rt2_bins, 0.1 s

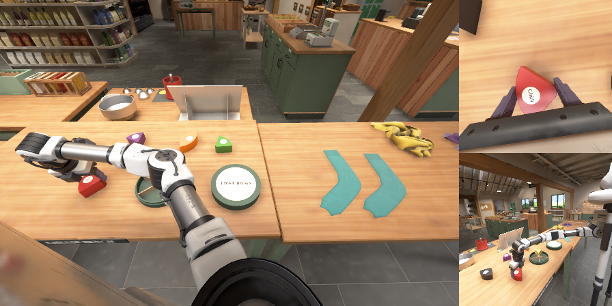R 427 661 37, 22 11 -97, 48 -88 1, 72. Base. Head 21 45. Camera 246 29 573, 66 25 -71, 36 -93 0

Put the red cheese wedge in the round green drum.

0 128 128 134 128 128 128 108 128 128 128 128 128
